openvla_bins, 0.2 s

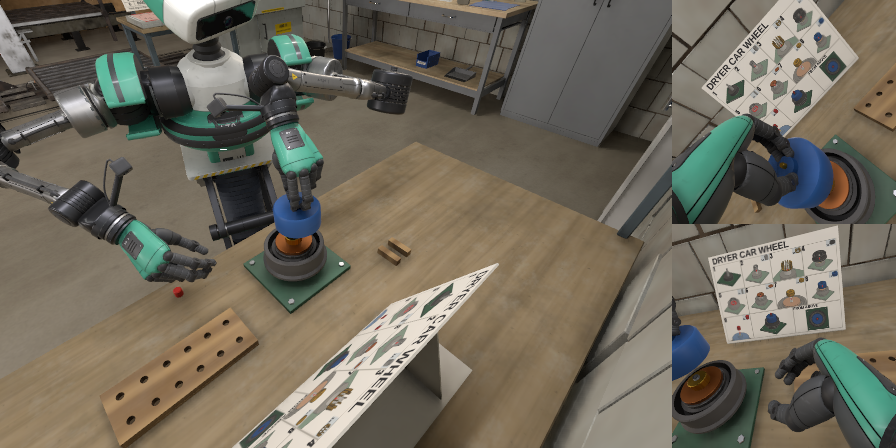R -251 64 634, 65 25 72, 48 59 -64, 28, tips 15 25 125, 23 68 126, 6 68 126, -10 41 66, -21 39 60. L -80 -47 643, 0 74 67, -48 -59 65, 19, tips 15 -30 124, 23 -63 125, 6 -66 125, -10 -43 56, -22 -42 51. Base. Camera 1471, 0 -74 -68

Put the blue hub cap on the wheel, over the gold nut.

128 128 128 128 128 128 74 128 128 128 128 128 128 128 128 128 128 128 128 128 128 128 121 135 137 128 128 128 11 128 128 128 128 128 128 128 128 128 128 128 128 128 128 128 128 128 128
